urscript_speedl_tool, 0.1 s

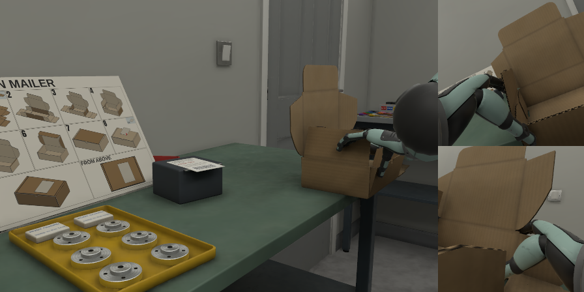R 341 239 1143, -76 54 -36, -65 -57 50, 81, tips 20 -9 104, 17 80 106, 3 90 105. L 312 190 890, -30 74 61, 77 56 -30, 81, tips 12 12 103, 18 -89 104, 4 -90 105. Base. Camera 276, 0 18 98, 100 0 0

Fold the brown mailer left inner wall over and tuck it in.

speedl(in_tool([0.000, 0.000, 0.000, 0.00, 0.00, 0.00]), a=5) # right
rq_move(0) # right
set_thumb([0.000, 0.000, 0.000]) # right
set_index([0.000, 0.000, 0.000]) # right
set_middle([0.000, 0.000, 0.000]) # right
speedl(in_tool([0.017, 0.000, 0.037, -0.67, 0.18, 0.61]), a=5) # left
rq_move(0) # left
set_thumb([0.000, 0.000, 0.000]) # left
set_index([0.000, 0.000, 0.000]) # left
set_middle([0.000, 0.000, 0.000]) # left
set_base([0.000, 0.000, 0.00])
